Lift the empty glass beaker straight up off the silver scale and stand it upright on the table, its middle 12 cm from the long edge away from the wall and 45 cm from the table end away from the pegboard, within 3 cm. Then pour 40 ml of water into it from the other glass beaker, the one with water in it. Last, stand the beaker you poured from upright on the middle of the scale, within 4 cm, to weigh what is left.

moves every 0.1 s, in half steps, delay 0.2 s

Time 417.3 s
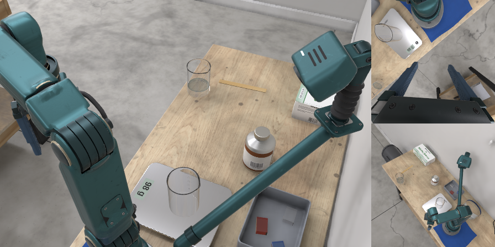C547 R441634366499600501406500466080

hold
R502504502500498498500
R508510503498496494500
R519522509495490486500
R531534514491484479500
R543544517488478475500
R549548517484474471500
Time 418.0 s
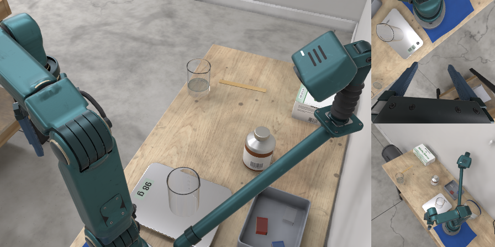C547 R442636367502600500407502464080

R555548516482472471500
R555546514480472471500
R557544514478470471500
R557542512476470474500
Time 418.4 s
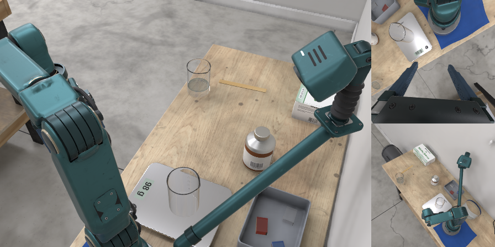C547 R449643369517598494413512452080

R557538512476470474500
R557534510476470476500
R555530508476470476500
R553528506474470476500
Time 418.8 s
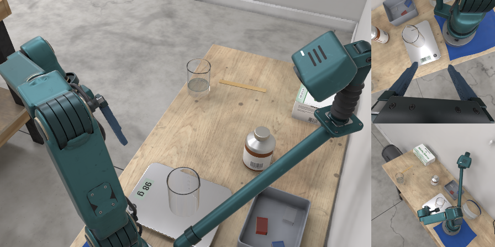C547 R458651371534593485425517436080

R551526507472470476500
R548524505472470478500
R548522505473472480500
R548522503471472480500
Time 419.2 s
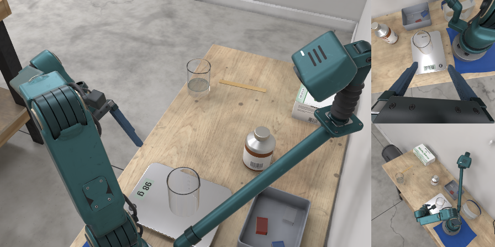C547 R466656372550584479440516422080

R548522501471472480500
R548522499471472480500
R544522497475478484500
R536518496481484489500
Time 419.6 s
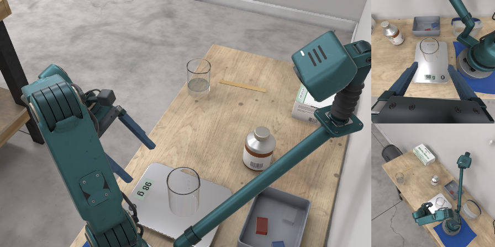C547 R474660372563574475455509411080

R524514496
hold
R506504500498498498500
hold
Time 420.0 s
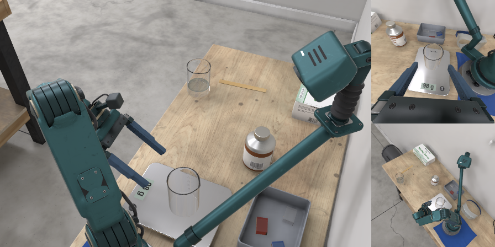C547 R481664371570566474465501407080

hold
hold
R508506497
R520516493
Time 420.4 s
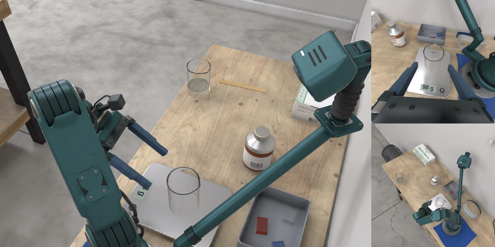C547 R481664371571565474465500406080

R541534485502500500500
R557548482
R565556480
R563558480
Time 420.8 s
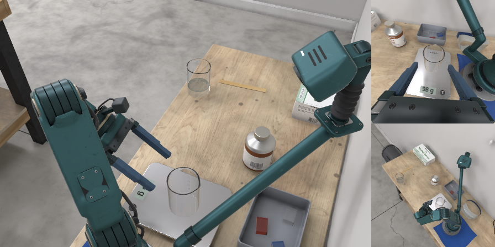C547 R484667370571565474465500406080

R555552480
R547544481
R537534483
R529526486
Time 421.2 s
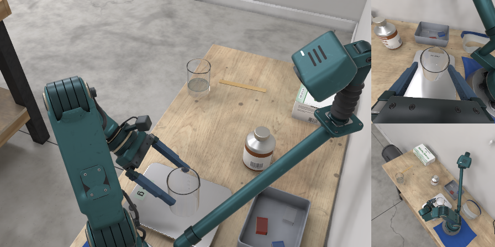C547 R495676367571565474465501406080

R517516491
hold
hold
hold
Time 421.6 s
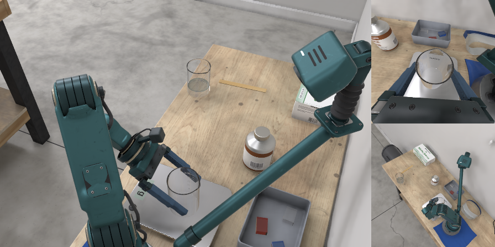C547 R500681365571565474465501406080

R500500500500500500478
hold
hold
hold
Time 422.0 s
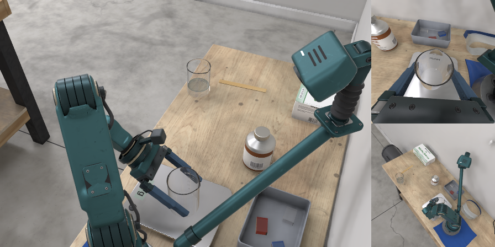C547 R500681365571565474465501406075

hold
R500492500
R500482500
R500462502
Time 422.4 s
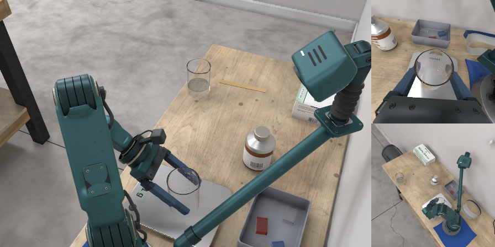C547 R500681365571565474465501406070

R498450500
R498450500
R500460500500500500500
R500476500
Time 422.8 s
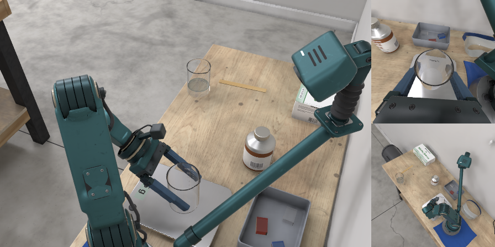C547 R500676365571566475465501406070

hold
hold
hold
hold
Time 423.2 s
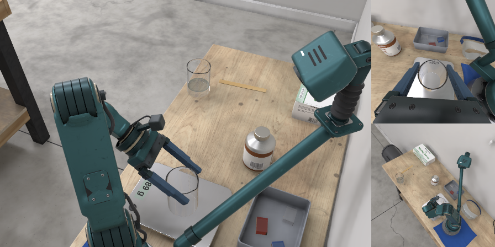C547 R500671365571566475465501406071

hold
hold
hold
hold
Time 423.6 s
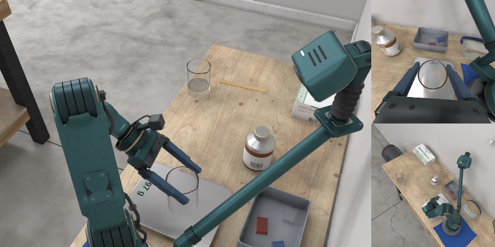C547 R500671365571566474465501406070

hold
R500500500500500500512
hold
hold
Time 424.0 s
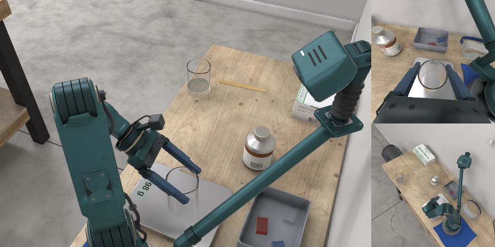C547 R500671365571566475465501406068

hold
R500506500
R500516502
R500530502
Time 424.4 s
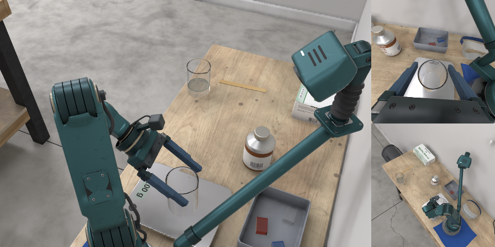C547 R500671365571566475465501406080

R500542502
R500546500
R498544500498500500500
R498532500
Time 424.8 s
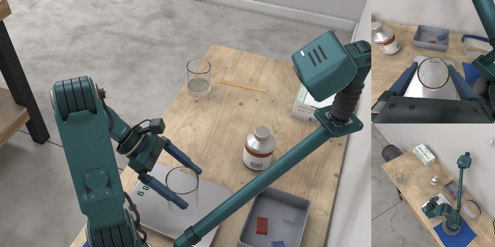C547 R500675365571565474465501406080

R498518500
hold
hold
hold
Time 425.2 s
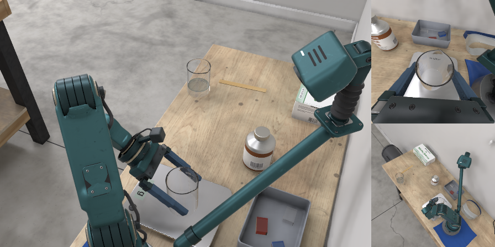C547 R500681365571565474465500406080

R500500500500500500478
hold
hold
hold
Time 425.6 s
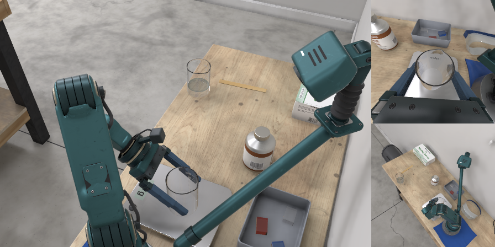C547 R500681365571565474465500406068

hold
R500492498
R500480498
R500462498
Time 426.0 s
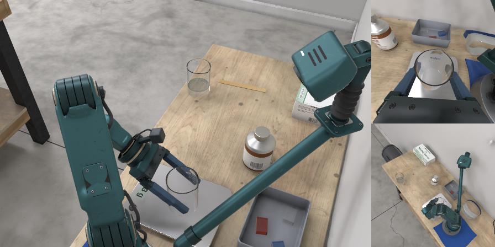C547 R500681365571565474465500406068

R498450498
R498450500500500500500
R500460500
R502476500
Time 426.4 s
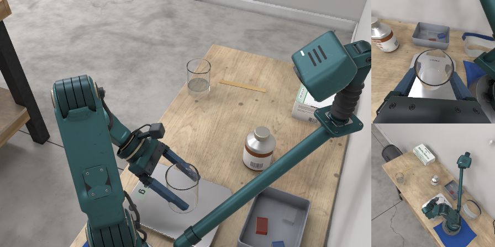C547 R500676365571565474465500406068

R502488500
hold
hold
hold
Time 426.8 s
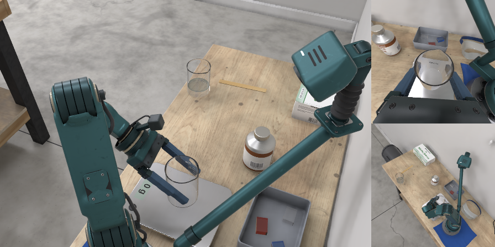C547 R500671365571565474465500406068

R501494510500496500500
R503488522500490500500
R509480549500482500500
R517476577500474500500
R521476605500466500500
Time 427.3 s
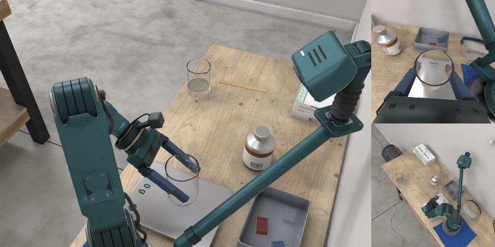C547 R500670366571565475467500406068

R524482623502460500500
R525492633502454498500
R523502633502452498500
R519516631502450498500
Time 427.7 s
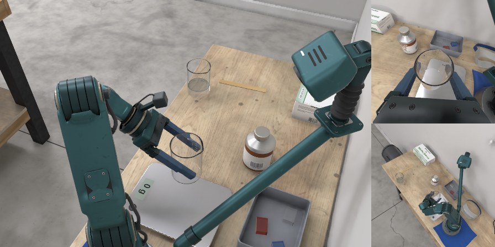C547 R503667383575566489486500401068

R515532627500450500500
R508548622500450500500
R506560614500454500500
R502564590502464500500
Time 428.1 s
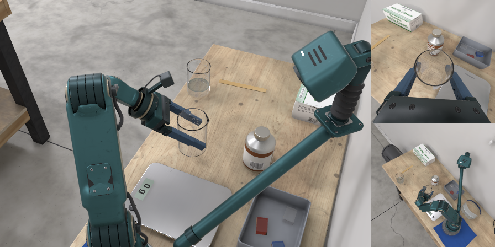C547 R507669401576565507509500400068

R498564562502474502500
R496556532500484502500
R499548514
R498536504
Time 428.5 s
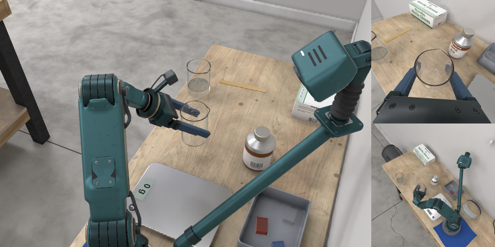C547 R508678416573565523530500405068

R500526502
hold
R500506500500500500514
hold
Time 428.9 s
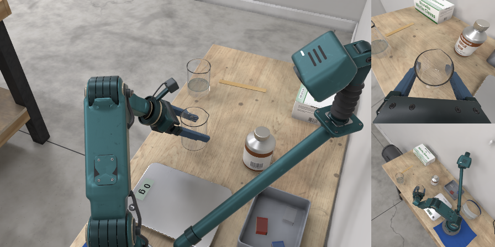C547 R507685418571565525533500406068

hold
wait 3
R492494499
R482484495
R463468488
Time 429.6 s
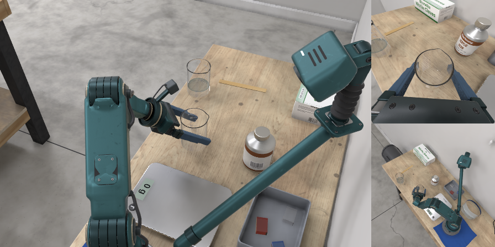C547 R507686418571565525533500406080

R447454482
R430438477502498500500
R418428479504494500500
R418428503508486495500
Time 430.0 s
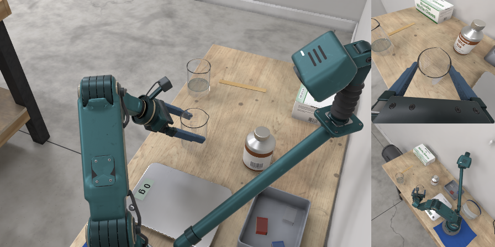C547 R503681416571565526534500406080

R426434533513476491500
R446446566517470487500
R468460588521466485500
R489478603521464481500
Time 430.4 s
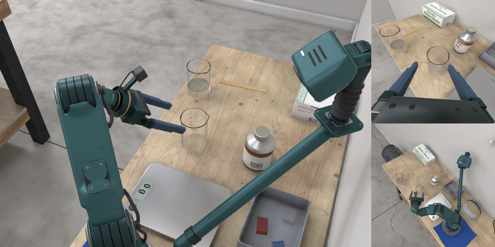C547 R490670416571563533540503408080

R505494612519464479500
R520510615516462477500
R532524614512464477500
R539532602509466477500
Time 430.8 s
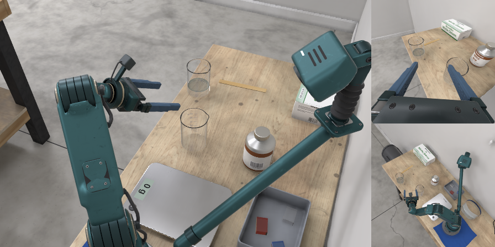C547 R487665431568551553557508418080

R538536586505470480500
R532532564503476486500
R525526544501484490500
R516516525
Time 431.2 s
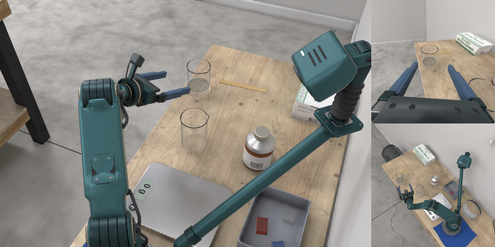C547 R493670448563539567572504431080

hold
hold
hold
hold
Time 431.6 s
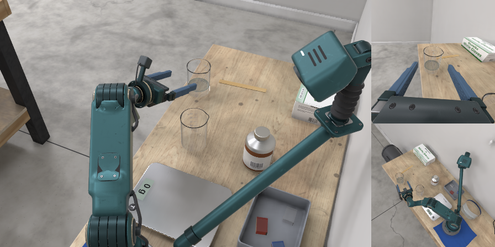C547 R496673454560536572577501436080

R507502510
R515506519
R531514538
R544522553
R550526561
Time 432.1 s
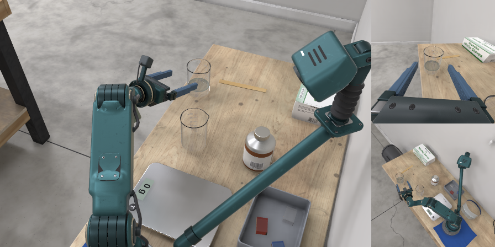C547 R497673455560536572577501436080

R552528561502500500500
R546526555
R539524549
R531518540500500500500
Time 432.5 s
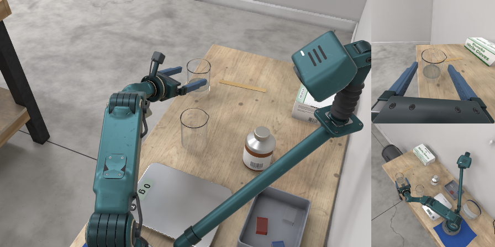C547 R504677464560536572576501435080

R522512529
R513506517
hold
hold
